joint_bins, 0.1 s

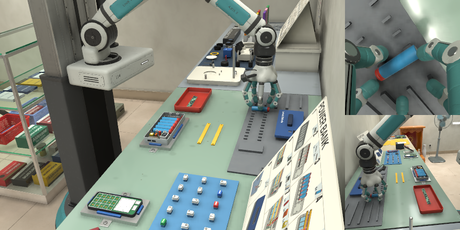R joints -17 47 83 -4 50 -80, 657 169 794, 1 -5 -100, -17 98 -5, 66, tips 0 -41 146, 39 -13 147, 24 33 147, -24 33 146, -39 -12 147. Torso joints 597. Base. Camera 972 -1015 1343, -46 77 -44, 87 48 -7

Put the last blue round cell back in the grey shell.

128 128 128 128 128 128 76 128 131 128 125 129 128 126 125 128 129 126 128 131 128 128 128 128 128 128
